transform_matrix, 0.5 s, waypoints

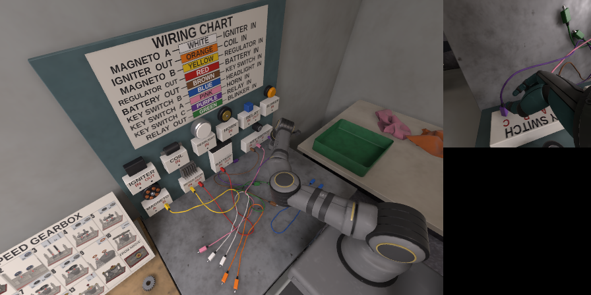R 605 -241 82, 62 -61 -50, -9 58 -81, 9, tips 15 25 104, 14 56 105, 6 38 54. Base. Camera 125 401 800, 60 -40 -69, -62 -78 -8
matrix: -0.782 -0.089 0.617 0.605 -0.545 0.578 -0.607 -0.241 -0.303 -0.811 -0.501 0.082; gripper: 0.009; thumb: 0.015 0.025 0.104; index: 0.014 0.056 0.105; middle: 0.006 0.038 0.054
base: 0.000 0.000 0.000

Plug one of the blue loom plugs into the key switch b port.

matrix: -0.693 -0.630 0.351 0.490 -0.707 0.495 -0.505 -0.212 0.144 -0.598 -0.788 0.083; gripper: 0.013; thumb: 0.013 0.022 0.105; index: 0.012 0.057 0.106; middle: 0.006 0.038 0.060
